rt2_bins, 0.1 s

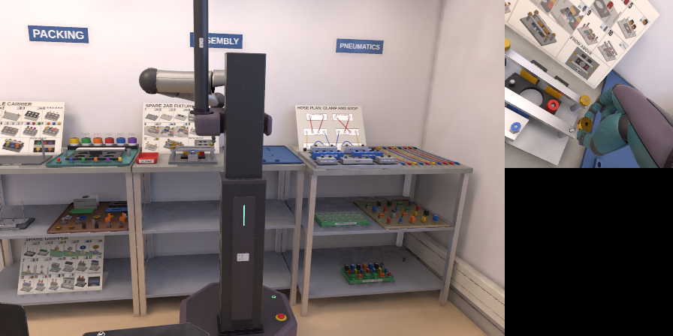R 426 85 115, 0 0 -100, 100 -2 0, 11, tips 16 29 124, 16 65 125, 7 45 63, -10 43 56, -22 42 51. Base. Camera -1489 188 472, 96 -15 -25, -15 -99 3

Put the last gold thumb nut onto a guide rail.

0 128 128 127 128 128 128 255 128 128 128 128 128 128 128 128 128 128 128 128 128 128 128 128 128 128
